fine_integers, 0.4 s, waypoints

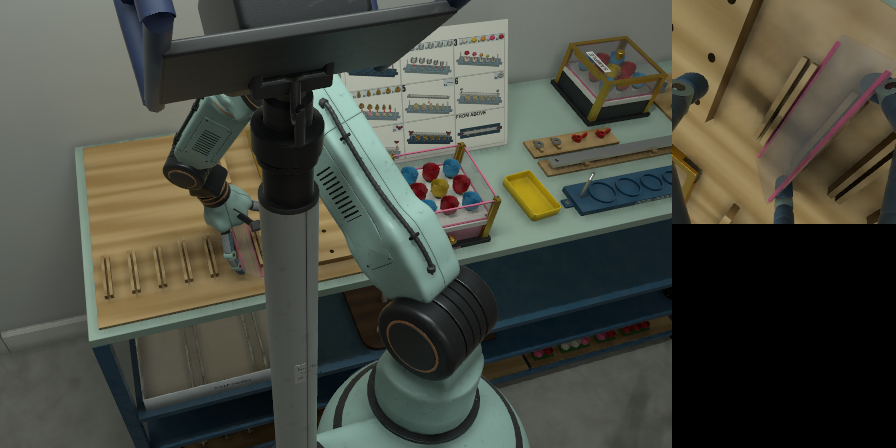R 410 155 49, 0 -38 -92, 2 92 -38, 127, tips 0 -72 146, 62 36 147, -62 36 147. Base. Camera -389 317 1030, 60 -26 -75, -32 -94 7
40984,15528,4864,260,30764,-6118,12730,0,-7166,14644,6178,3581,14656,-6231,3583,14667,0,0,0

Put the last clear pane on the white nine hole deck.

41013,15384,5066,280,30703,-6036,12571,0,-7115,14641,6117,3501,14655,-6175,3503,14665,-5,-15,1
